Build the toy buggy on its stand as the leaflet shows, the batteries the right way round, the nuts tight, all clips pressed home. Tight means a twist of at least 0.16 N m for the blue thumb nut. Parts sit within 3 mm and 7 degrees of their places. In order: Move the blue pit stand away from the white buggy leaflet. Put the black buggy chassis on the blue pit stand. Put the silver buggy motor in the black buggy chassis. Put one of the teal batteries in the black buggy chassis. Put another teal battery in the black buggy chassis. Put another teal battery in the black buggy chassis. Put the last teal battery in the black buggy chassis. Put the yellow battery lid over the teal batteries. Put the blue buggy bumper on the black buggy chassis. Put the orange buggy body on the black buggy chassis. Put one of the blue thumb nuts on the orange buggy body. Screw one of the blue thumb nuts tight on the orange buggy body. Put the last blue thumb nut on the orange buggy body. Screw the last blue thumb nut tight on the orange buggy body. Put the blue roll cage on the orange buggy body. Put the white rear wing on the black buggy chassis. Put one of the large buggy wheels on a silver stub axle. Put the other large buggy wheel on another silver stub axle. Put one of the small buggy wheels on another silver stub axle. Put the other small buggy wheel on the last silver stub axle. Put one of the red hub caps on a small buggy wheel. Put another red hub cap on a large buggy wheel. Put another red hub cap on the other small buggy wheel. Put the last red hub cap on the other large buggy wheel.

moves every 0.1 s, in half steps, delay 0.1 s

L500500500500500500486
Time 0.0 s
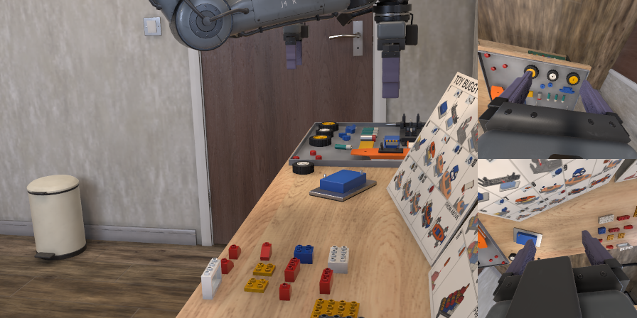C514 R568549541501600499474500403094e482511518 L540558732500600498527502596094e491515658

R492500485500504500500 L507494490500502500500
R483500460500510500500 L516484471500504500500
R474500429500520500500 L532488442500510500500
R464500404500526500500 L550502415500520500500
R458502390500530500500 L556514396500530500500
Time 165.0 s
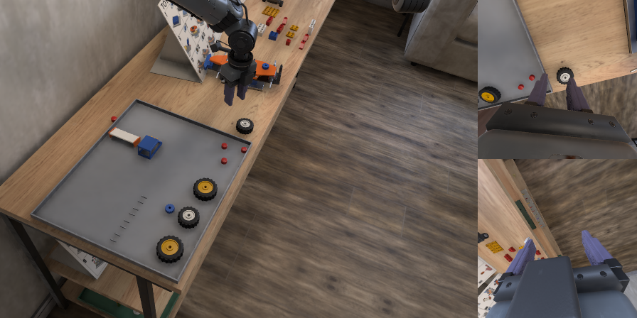C549 R646674630501600501583500445094e646637542 L515701472500600498565502576038e463586436

L475504444502428501500
L472504434500428500500
L468506429500428500500
L464508418500436500500
L457510403500448500500
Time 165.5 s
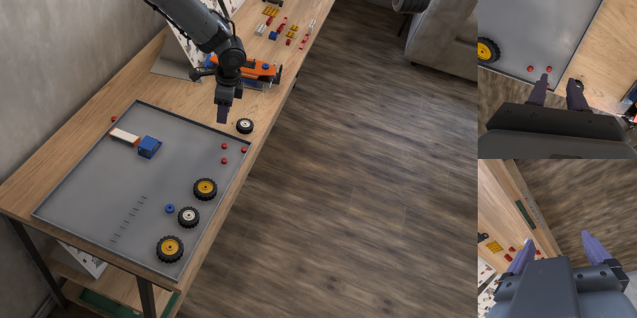C549 R646674630501600501583500445094e646637542 L507702452500600498502502600038e466576417

L451514391500466500500
L447516388500484500500
L447518388
L449522387
L449526387
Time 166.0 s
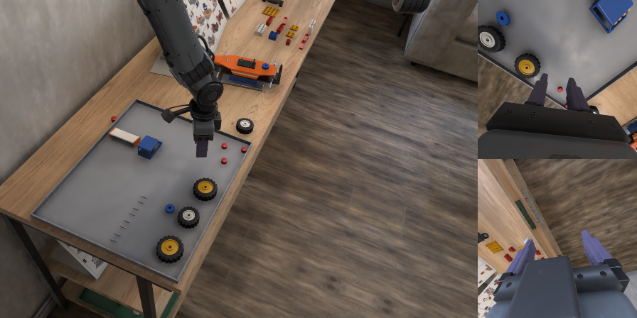C549 R646674630501600501583500445094e646637542 L493707421501600498486502599038e470565405

L450528390
L452526394
L457522408
L465518429
L479512454
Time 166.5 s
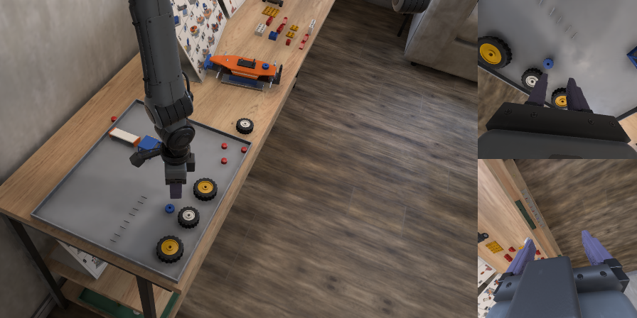C549 R646674630501600501583500445094e646637542 L480714394501600498486502599038e471568404

L488508476
L496504492
hold
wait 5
L498500499
hold
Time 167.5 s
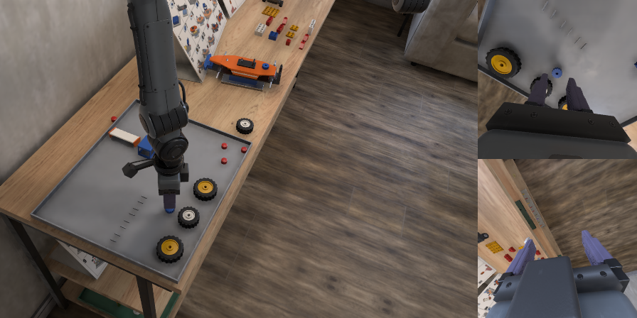C549 R646674630501600501583500445094e646637542 L479715391501600498486502599038e471570405

hold
hold
L500520500
L498538499
L503544500501500498500
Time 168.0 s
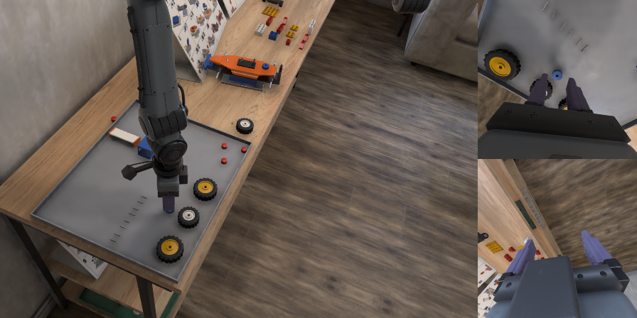C549 R646674630501600501583500445094e646637542 L478718391501600498486502599038e471572405

L501540498
L501530498
L500520503
L500510500
L500504500
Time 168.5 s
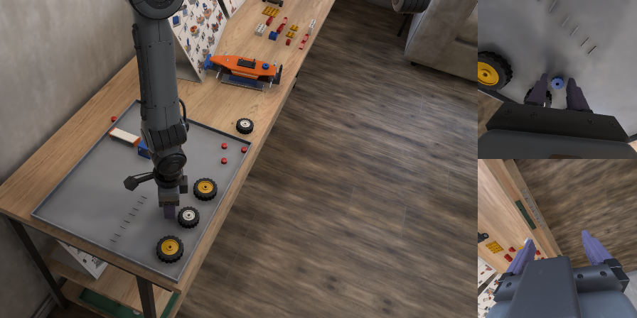C549 R646674630501600501583500445094e646637542 L479726391501600499486502599038e472582409

hold
hold
hold
L500500500500500500474
hold
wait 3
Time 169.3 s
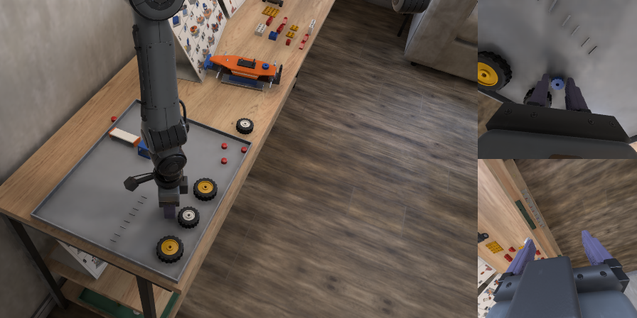C549 R646674630501600501583500445094e646637542 L479727391501600499486502599024e472582409

hold
L499486502
L501462506
L505446524502496501500
L512444551500492500500
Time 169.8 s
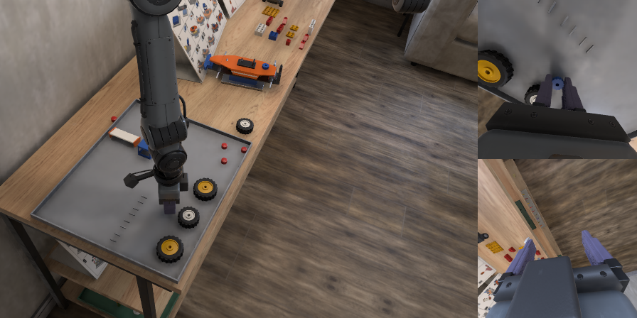C549 R646674630501600501583500445094e646637542 L479721392501600498485502599023e471574407

L519454584500486500500
L526466609500476500500
L529472619501468498500
L528474623501462498500
L526478622500458500500
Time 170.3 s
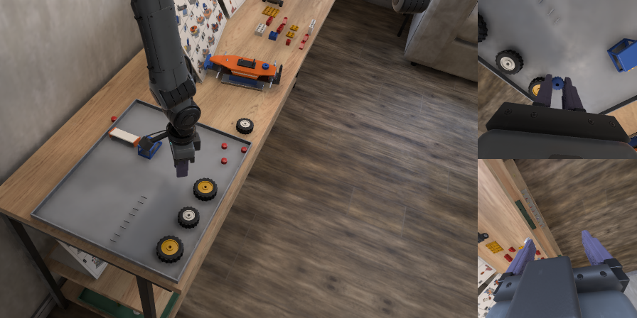C549 R646674630501600501583500445094e646637542 L486710419501600499464501593023e470566405

L525482624500456500500
L527484625500452500500
L527484625498448499500
L525486624498448499500
L524488625500446500500
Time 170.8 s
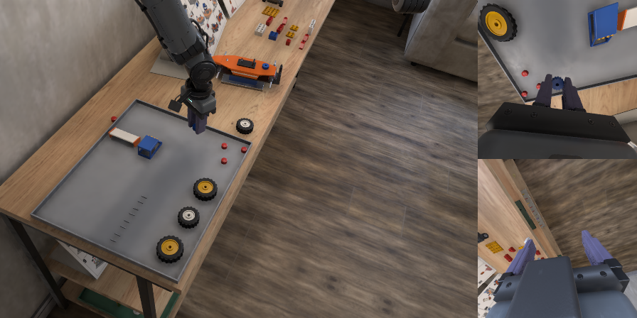C549 R646674630501600501583500445094e646637542 L494705454501600499426501567023e466575416

L525492624500444500500
L527496625500444500500e489560592
L525500626500446500500e496560602
L525502626500446500500e504558605
L527502625500448500500
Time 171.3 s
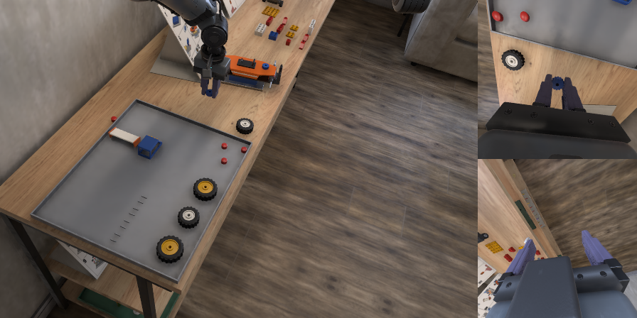C549 R646674630501600501583500445094e646637542 L501703489501600501402501521023e465592441

L525502621500450500500
L526506619500454500500
L526510619500458500500
L525510614500464500500
L522506601500472500500
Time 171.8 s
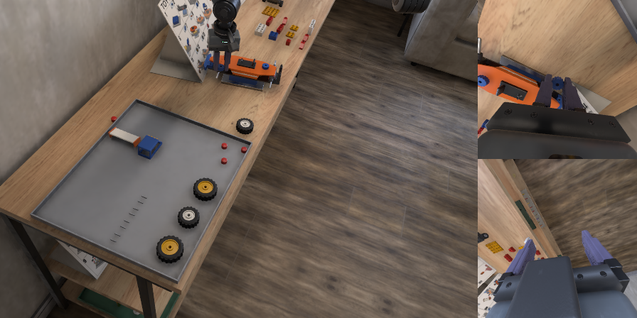C549 R646674630501600501583500445094e646637542 L509705523501600501403501477023e473604469

L515504576500482500500
L510504547500488500500
L506502525e509498524
L501500508
L499500502
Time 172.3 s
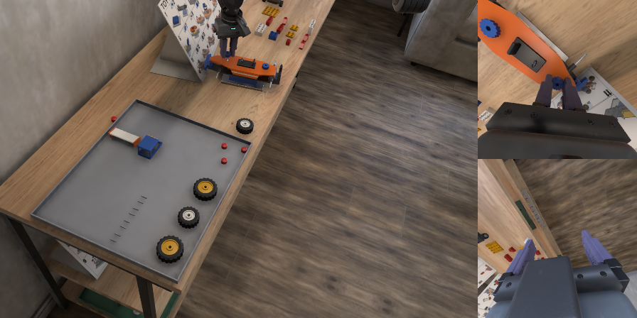C549 R646674630501600501583500445094e646637542 L513706539501600501407501465023e479606479

hold
hold
hold
L503510500
L503518500502502501500
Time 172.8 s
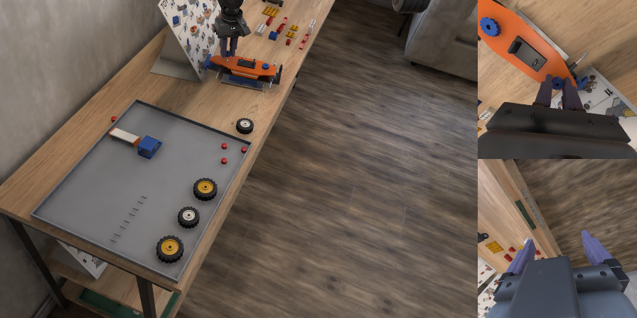C549 R646674630501600501583500445094e646637542 L513707539501600501406501465023e479606480

L503518500
L502512501
L500508503
L500508500
hold
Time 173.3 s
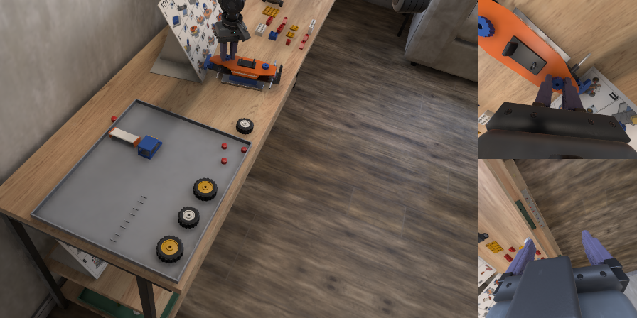C549 R646674630501600501583500445094e646637542 L513710539501600501406501465023e480608480

L501504498
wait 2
L501504498500544500500
L501504498500588500500
L501506498500600500500e489474522
L501506498500600500500
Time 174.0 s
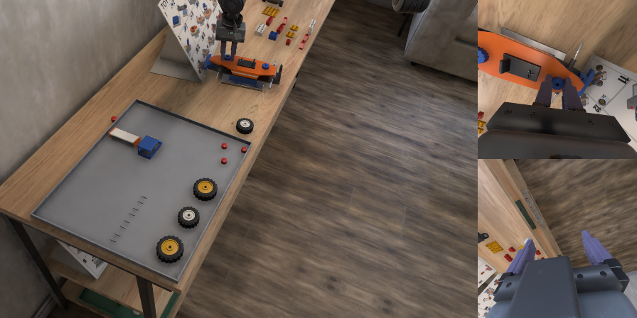C549 R646674630501600501583500445094e646637542 L512710539501600501401501517023e478604483

L502506497500602500500
L502504497500602500500
L502506497500602500500e496472529
L502506497500602500500
L502506497499602502500
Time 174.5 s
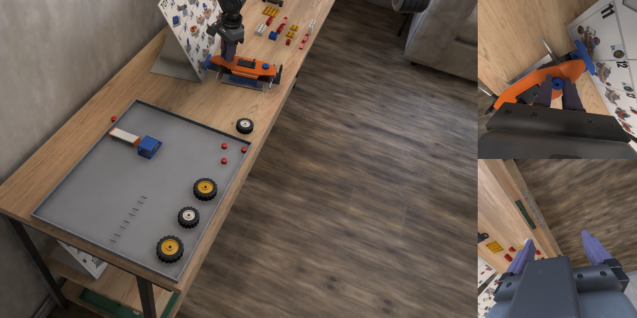C549 R646674630501600501583500445094e646637542 L511710538502600500450501586023e476598488

L502506497499602502500
L502506497500602500500e502472531
L502506497500602500500
L502506497499600502500
L502506497499600502500
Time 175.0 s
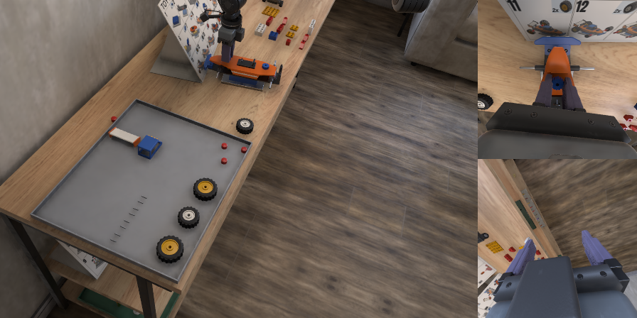C549 R646674630501600501583500445094e646637542 L510710539500600499543501590023e476590496

L502506497500602500500e506486519
L502506497500602500500e504500505
L501506496499602502500e504506501
L501506496500602500500e503502502
L501506496500602500500e504502505
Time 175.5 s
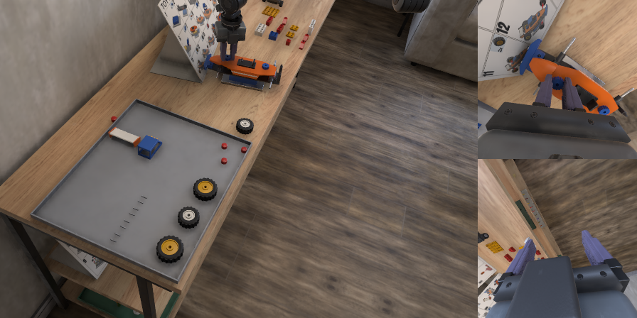C549 R646674630501600501583500445094e646637542 L510710540499600500600501506023e477586500

L501506496499602502500e503506502
L501506496500602500500e501506498
L501506496500602500500e502508497
L501506496499602502500e503506500
L501506496500602500500e502502501
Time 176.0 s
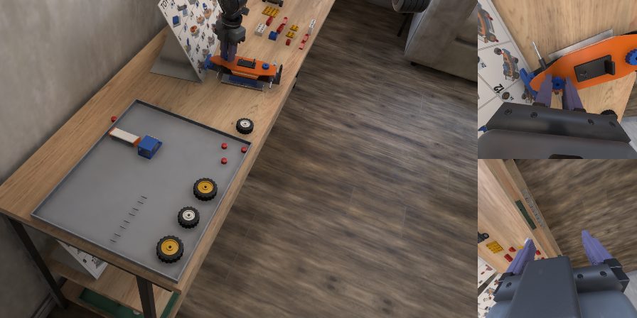C549 R646674630501600501583500445094e646637542 L511710541499600501561501421023e477586500

L500506497500602500500
L500506497500602500500
L500506497500602500500
L500506497500594503500
L500506497500558503500
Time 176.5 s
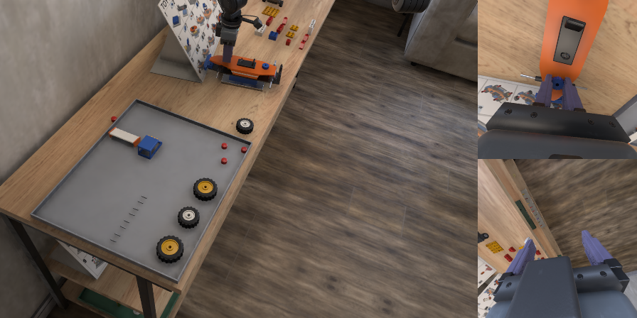C549 R646674630501600501583500445094e646637542 L513710540500600502471502404023e480580506

L500506497500520500500
hold
hold
L500500500
hold
hold
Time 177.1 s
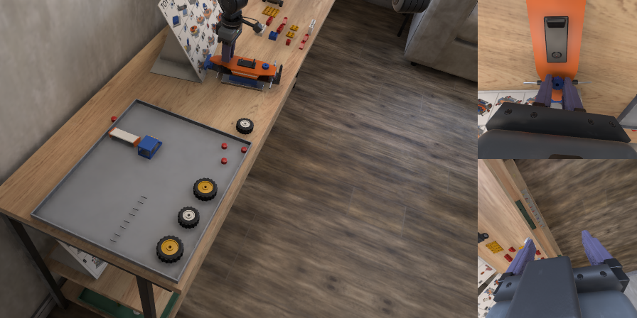C549 R646674630501600501583500445094e646637542 L513710540500600502463501407023e480579507

hold
L500500500500500500514
L500500500500500500511
hold
hold
L500500500500498500500
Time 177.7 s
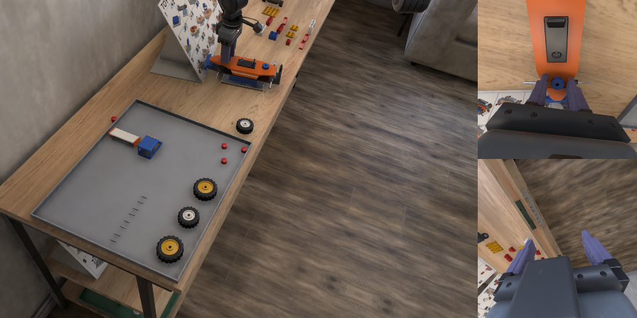C549 R646674630501600501583500445094e646637542 L513710540500600502463501407034e480579507

L501502498500464500500
L501506498500420500500
L498506499500398500500
L498502499500394500500
L500500500500396500500
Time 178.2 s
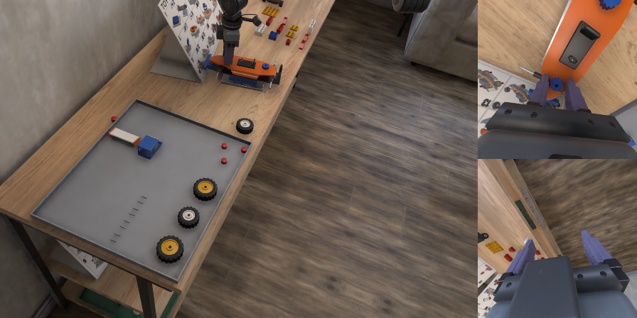C549 R646674630501600501583500445094e646637542 L512711541499600501533501406034e478586500

L500500500500394500500
L500500500500394500500
L500500500500394500500
L501500498500394500500
L501500498500394500500
